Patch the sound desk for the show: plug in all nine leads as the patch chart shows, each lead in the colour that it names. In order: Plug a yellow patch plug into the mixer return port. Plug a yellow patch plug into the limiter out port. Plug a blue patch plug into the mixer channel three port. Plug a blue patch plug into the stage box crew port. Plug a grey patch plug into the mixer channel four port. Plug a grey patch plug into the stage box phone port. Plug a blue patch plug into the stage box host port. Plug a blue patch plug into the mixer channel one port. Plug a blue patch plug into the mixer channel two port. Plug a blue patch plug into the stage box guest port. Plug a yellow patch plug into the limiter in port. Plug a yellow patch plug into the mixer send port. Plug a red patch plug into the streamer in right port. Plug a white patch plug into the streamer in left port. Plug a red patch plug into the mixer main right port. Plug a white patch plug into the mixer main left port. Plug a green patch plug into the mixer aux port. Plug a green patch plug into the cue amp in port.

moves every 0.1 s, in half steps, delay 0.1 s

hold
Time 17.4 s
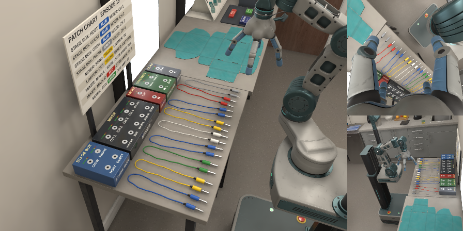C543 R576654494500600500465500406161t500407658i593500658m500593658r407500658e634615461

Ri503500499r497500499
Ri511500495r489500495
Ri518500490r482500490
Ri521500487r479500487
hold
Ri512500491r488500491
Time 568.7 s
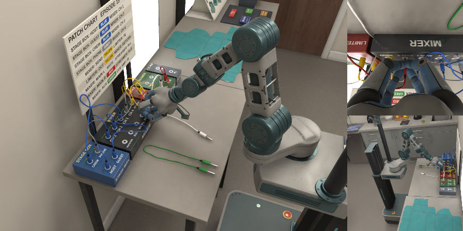C543 R476704475432569526430449450012t500488656i513500657m500519657r480500657e556602433

Rt500490501
Rm500503501r498500501
hold
hold
R499494502r499500500
R499482502r499500500
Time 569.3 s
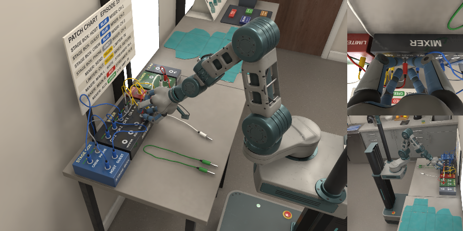C543 R476704475432568526430449450025t500479657i522500658m500523658r478500658e556602433

R496478503m500499500
R495482502
R495490502r501500500
hold
hold
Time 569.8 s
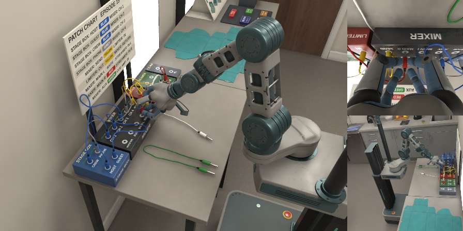C543 R475700475432568526430449450024t500479657i522500658m500522658r478500658e558601431

Rt500501500i498500500m500499500r502500500
Rt500504500i495500500m500495500r505500500
Rt500504500i495500500r505500500
Rt500505500i495500500m500495500r506500500
Rt500505500i495500500m500495500r506500500
Rt500505500i495500500m500495500r506500500
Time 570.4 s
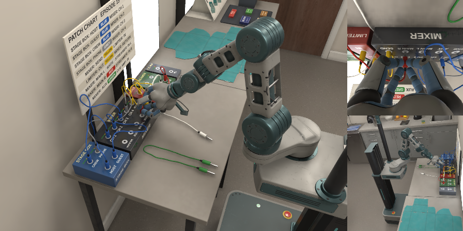C543 R475700475432568526430449450014t500484657i516500658m500517658r484500658e558601431

Rt500505500i494500500m500500499r500500499
Rt500505500i494500500m500500499
Rt500505500i496500500m500500499
Rt500501500i497500499m500498500r503500499
Rt500505497i491500495m500491496r510500496
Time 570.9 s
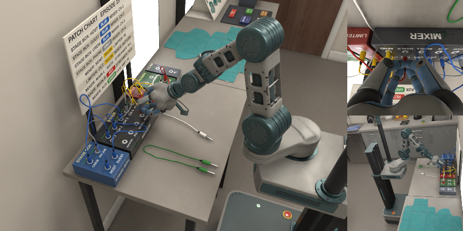C543 R475700475432568526430449450008t500490658i511500659m500516658r484500658e558601431

Rt500506497i490500495m500489496r512500496
Ri489500494m500490495r512500495
Rt500506497i489500494m500489495r512500495
Rt500507496i487500493m500488494r513500493
Rt500508495i486500492m500487493r515500492
Rt500508495i485500492m500486493r516500492
Rt500509495i484500491m500484492r517500491
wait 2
R500502500m500484491
R499508502
R499512502
R500514500i484500491
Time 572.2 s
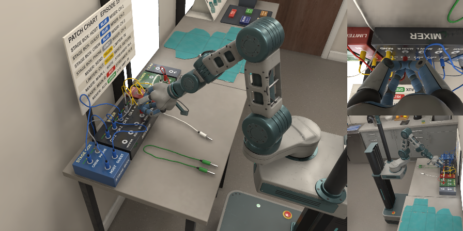C543 R475700475432568526430449450004t500492657i509500658m500514657r486500658e558601431

R500514500t500507497i487500493m500487494r514500493
R500514500t500504498i491500495m500492496r509500495
R499516502
R500518500i491500496
R500518500r510500496
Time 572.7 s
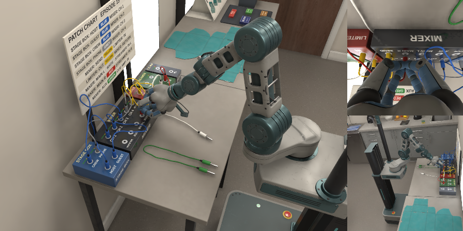C543 R476702475431568526430449450005t500491657i509500658m500515658r485500658e556602432

hold
R499516502
R500516500
R500518500
R500518500
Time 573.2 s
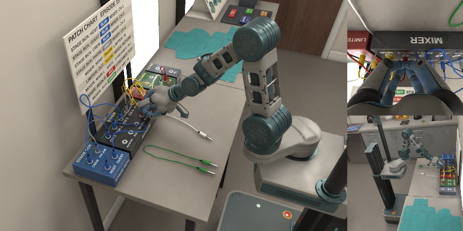C543 R476703475431568526430449450005t500491657i509500658m500515658r486500658e556602433

R500516500
R500516500
R500516500
R500516500
R500518500
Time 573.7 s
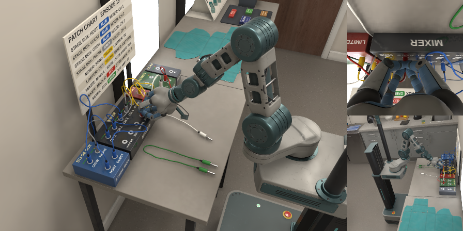C543 R476704475431567526431448450005t500491657i509500658m500515658r485500658e555602434

R500520500
hold
R500522500
hold
hold
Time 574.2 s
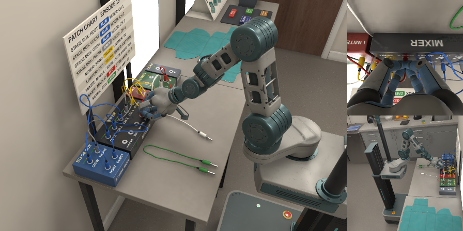C543 R476705475430567527431448450005t500491657i509500658m500515658r485500658e554603435

R500516500
R500510500
R500504500
R500500500
R500500500
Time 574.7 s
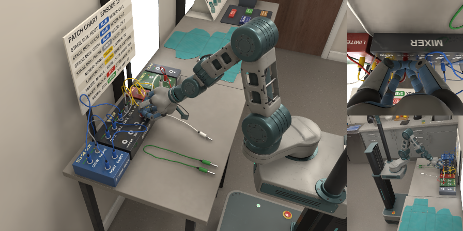C543 R476704475431568526430449450005t500491657i509500658m500515658r486500658e555602434

Ri491500495
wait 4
R500502500
hold
hold
hold
R500500500
R500498500
R500496500
R500494500r510500495
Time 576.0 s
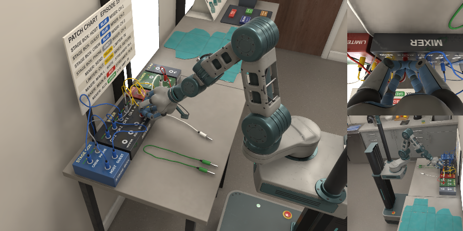C543 R476704475432569526430449450005t500491657i509500658m500515658r486500658e555602433

Rt500506497i489500494m500489495r512500494
R498494499i488500493m500488494r513500493
hold
hold
hold
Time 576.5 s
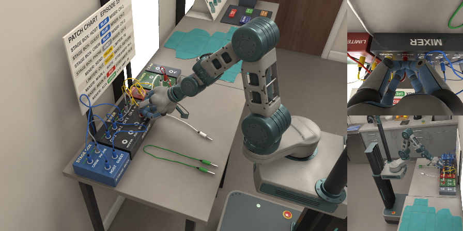C543 R476704475432569526430449450004t500491657i509500658m500514657r487500658e556602433

Rt500504497i491500494m500491495r510500494
Rt500496499i501500497m500499497r502500497
Rt500487500i512500499m500508499r492500499
R502496501t500485501i516500500m500511500r489500500
Ri513500501m500511501r488500500
R502502501m500506501r490500501
Rm500502501r493500501
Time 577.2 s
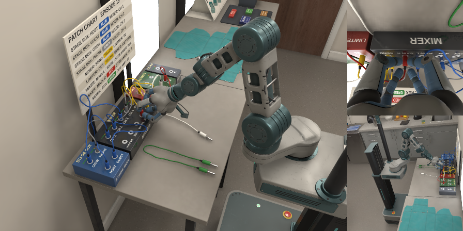C543 R476703475432568526430449450028t500477657i522500657m500524657r478500657e556602433

Rr495500501
R503500499
R505498498
R515488496501500498500r499500500
R529476489498500495500e536490462
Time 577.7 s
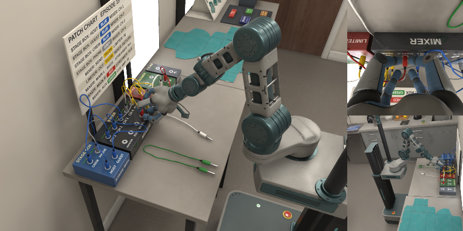C543 R477703475432569526430449450032t500475657i525500657m500526658r472500657e556602433

R546464482495500491500r502500500
R563452474494500489500r503500500
R566458478493502486500r503500500
R558474481491502482500
R545490484487502476500
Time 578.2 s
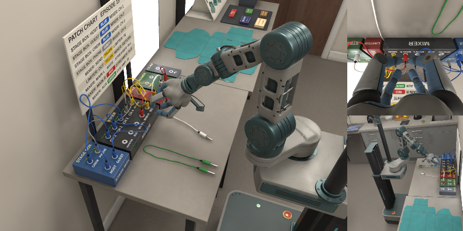C543 R493692469440577523424455453032t500475657i525500657m500526658r474500657e573598416

R536496490485504471500
R532498493483506470500
R529500494483506470500e488502501
R529500496484506468500
R529502494484506468500
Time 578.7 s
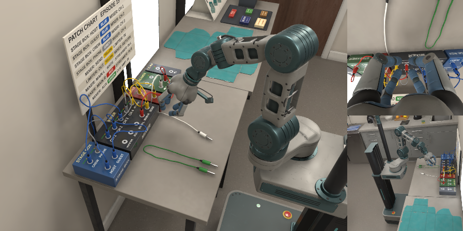C543 R501692467461591514413469461032t500475657i525500657m500526658r475500657e573598415

R524502500486508469500
R522502501486508469500
R523500498486506469500
R524500500486506469500
R523502502486508469500
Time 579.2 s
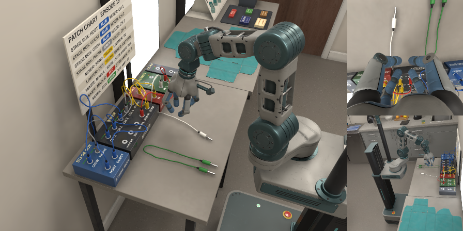C543 R509692466489599502405490470032t500475657i525500657m500526658r475500657e567599420

R525502498488508468500
R526502497486506469500
R529504496482506472500
R529510498481508474500
R529518498481510474500
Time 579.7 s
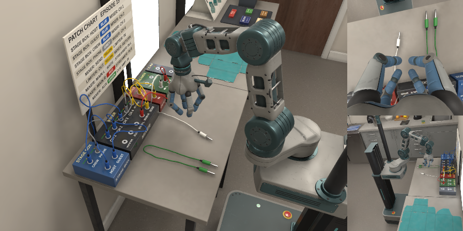C543 R517693465516598488404513476032t500475657i525500657m500526658r475500657e558601428

R529524500480510473500
R530530501479508475500
R529534498481508475500
R530538497481508474500
R530542497481508474500
